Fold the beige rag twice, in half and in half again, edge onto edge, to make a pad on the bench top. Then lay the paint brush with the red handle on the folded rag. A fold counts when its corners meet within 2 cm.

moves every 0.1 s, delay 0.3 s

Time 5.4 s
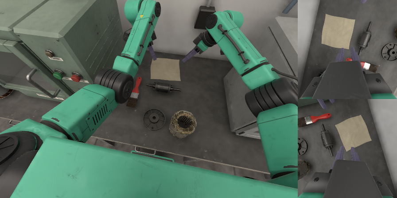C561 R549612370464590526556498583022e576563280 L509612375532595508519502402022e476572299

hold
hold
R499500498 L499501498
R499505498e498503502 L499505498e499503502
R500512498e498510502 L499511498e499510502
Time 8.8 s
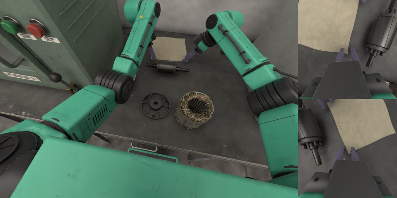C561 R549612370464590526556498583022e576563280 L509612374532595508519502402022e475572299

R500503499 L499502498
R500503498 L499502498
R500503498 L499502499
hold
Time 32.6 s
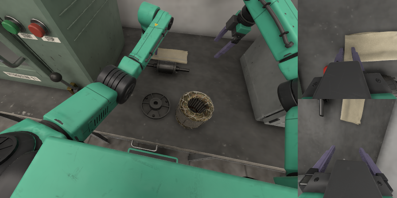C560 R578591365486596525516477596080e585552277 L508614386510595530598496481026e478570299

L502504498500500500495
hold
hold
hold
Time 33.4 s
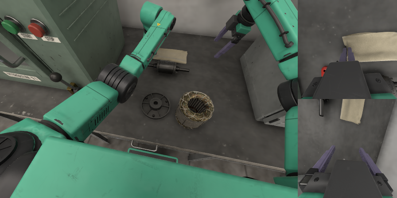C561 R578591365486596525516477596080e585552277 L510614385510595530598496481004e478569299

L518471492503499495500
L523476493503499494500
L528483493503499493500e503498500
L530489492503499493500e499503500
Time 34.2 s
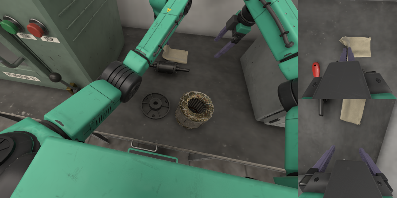C561 R578591364486596525516478596080e584552277 L525596381520591536597485482003e481567298

L517517494502500495500e501511495
L516517494502500496500e501509496
L514515495502499497500e499506498
L511512496501500497500
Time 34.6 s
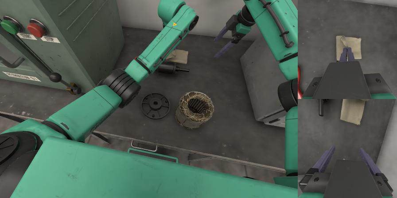C561 R578591364486596525516478596080e585552277 L536601378528587540596477483003e480573296

L506506497
L501501498500500499500
L499499499
hold
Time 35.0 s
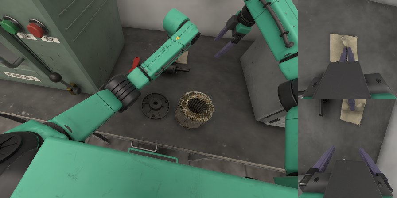C561 R578591364486596525516478596080e584552277 L543608377532585542595473483003e480576295

hold
L502501499
L505504499
L506504498
L504503498501500500514
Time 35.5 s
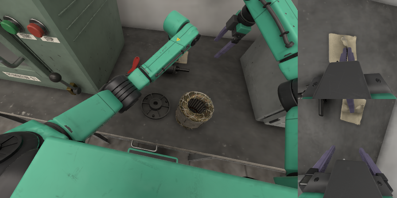C561 R578591364486596525516478596080e585552277 L544609376533585542594472483003e480576294

L502501498501500500508
L500500498e499498502
hold
hold
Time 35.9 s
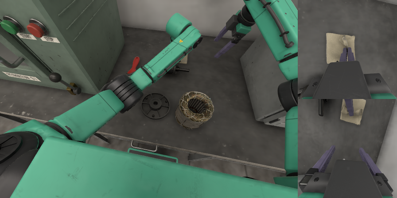C561 R578591364486596525516478596080e584552277 L546610376533585542595472483003e482575294

hold
L499499499
L502499498
L505499497e503494502
L507500497e503492503
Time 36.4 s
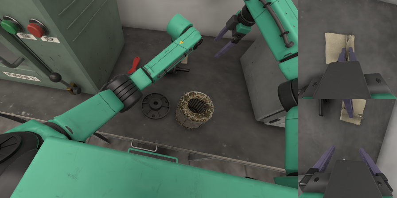C561 R578591364486596525516478596080e584552277 L547611376532585542595472483011e481575294

L507500497e504492502
L507500497e505493501
L505501497
hold
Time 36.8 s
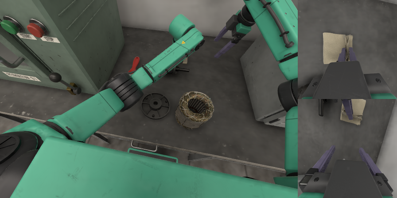C561 R578591364486596525516477596080e584552277 L549611376532585542595473483011e482574294

L500499499
hold
hold
L502498498500500500515
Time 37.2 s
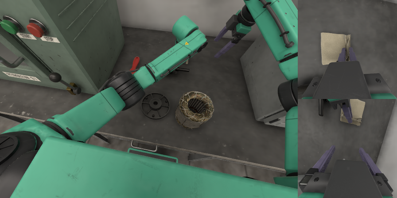C561 R578591364486596525516478596080e584552277 L551612375532585542595473483011e483572294

L504496498
L502492498501499499500e500495503
L500490498502498499500e496499504
L499491498502498500500
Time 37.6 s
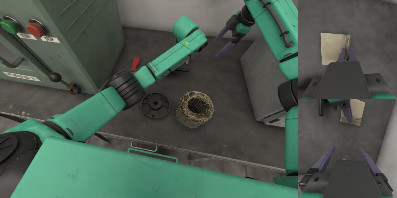C561 R578591364486596525516478596080e585552277 L552611375532585542595472483011e484572294

L501492498502499500500
L505496498
L507500498
L506504497e505493500
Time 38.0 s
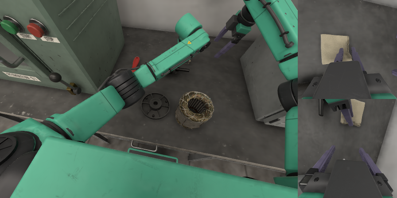C561 R578591364486596525516478596080e585552277 L553608375532584545595472484026e483571295

L505506497e503495500
L502506498e503497499
L501504498
L497503499
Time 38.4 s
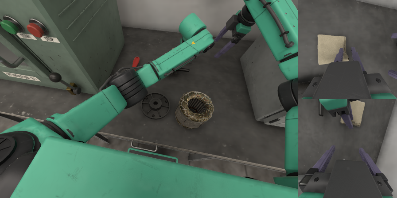C561 R578591364486596525516478596080e584552277 L556608374532583546595473484026e485569295

L494501499
L493500499
L494501499
L496501500500499500500
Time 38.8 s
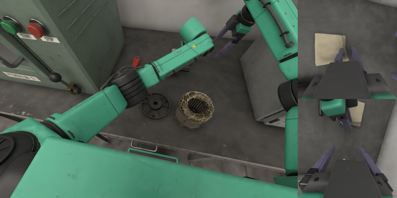C561 R578591364486596525516477596080e584552277 L557611374532583546595473484026e486569294

L498498499500499500505
L498489498
L496479498500500500512
L490471496499501502500
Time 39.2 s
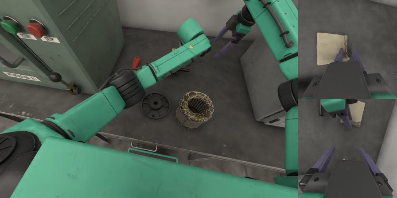C561 R578591364486596525516478596080e585552277 L555611375532583546595472485026e484571295

L483467493497502504515
L474471491496503507500
L468479490495504509507
L471486492495503509500
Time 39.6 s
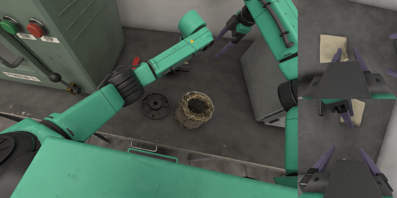C561 R578591364486596525516478596080e584552277 L554604374531584545595474485038e483569296

L479491494496502506500
L489495496498501503500
hold
L498499499
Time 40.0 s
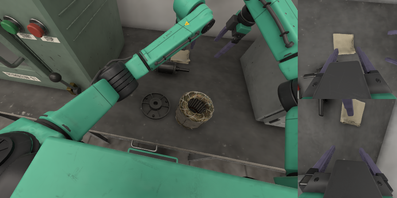C561 R578591364486596525516478596080e585552277 L543594371523589539597483482060e479567299

hold
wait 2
R499497498e500495499 L499497499
R499491498e500489500 L499492499e499489501
R499483499e498483501 L499484498e499481501
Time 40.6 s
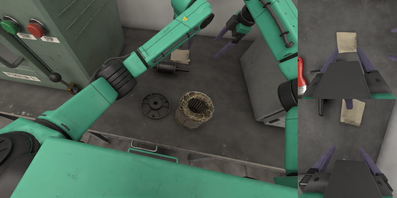C561 R578591364486596525516478596080e584552277 L540593370521590537597485481060e478567300

R498476499e497477502 L498476498e500475501
R498472498e497474502 L498472498e502472501
R499470498e497474502 L499470499e503471501
R499472499e497475502 L499472499e503473500
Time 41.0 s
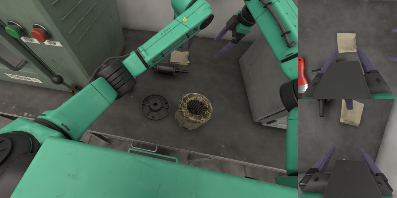C561 R578591364486596525516477596080e585551276 L540594370521590537597486481060e477566300

R499475499e497476502 L499475499e502475500
R499478499e498478501 L499479499e501476500
R499483498e499480501 L498483499e500479500
R499491498e499489501 L498491498e500488500
